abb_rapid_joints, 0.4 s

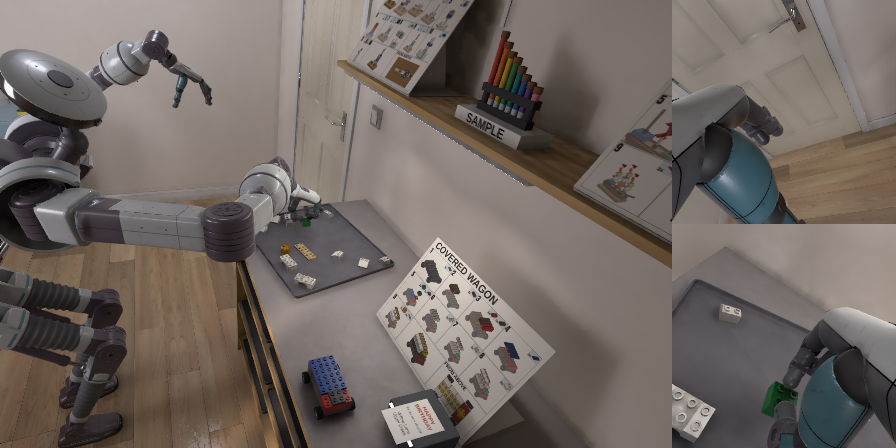R joints 135 42 -101 103 55 -72 79, 857 -149 67, 5 -1 -100, 98 -18 5, 6, tips 24 39 133, 26 76 135, 9 55 83. L joints 134 85 -61 118 83 -94 40, 600 481 328, 0 0 -100, -98 -18 0, 119, tips 21 14 152, 30 -130 154, 6 -130 154. Torso joints 276. Camera 269 -1279 866, 46 71 -53, 87 -47 11
T_ROB_R: MoveAbsJ [134.6,42.3,-101.1,102.7,55.4,-72.1,78.9], vmax, fine, tool0;
T_ROB_R: g_MoveTo 6.5;
T_ROB_R: Set_thumb [23.8,38.7,133.4];
T_ROB_R: Set_index [26.4,76.0,135.2];
T_ROB_R: Set_middle [8.7,55.1,82.7];
T_ROB_L: MoveAbsJ [133.7,84.9,-60.9,117.6,82.7,-94.5,39.9], vmax, fine, tool0;
T_ROB_L: g_MoveTo 119.0;
T_ROB_L: Set_thumb [21.4,13.5,151.9];
T_ROB_L: Set_index [29.9,-129.6,153.6];
T_ROB_L: Set_middle [5.8,-130.2,154.5];
Set_torso [276.0];

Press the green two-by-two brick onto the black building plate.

T_ROB_R: MoveAbsJ [137.4,49.2,-100.1,106.1,58.4,-72.3,74.0], vmax, fine, tool0;
T_ROB_R: g_MoveTo 0.0;
T_ROB_R: Set_thumb [24.0,41.7,132.1];
T_ROB_R: Set_index [26.5,73.0,133.7];
T_ROB_R: Set_middle [8.7,55.1,83.3];
T_ROB_L: MoveAbsJ [133.7,84.9,-60.9,117.7,82.6,-94.4,40.0], vmax, fine, tool0;
Set_torso [277.7];
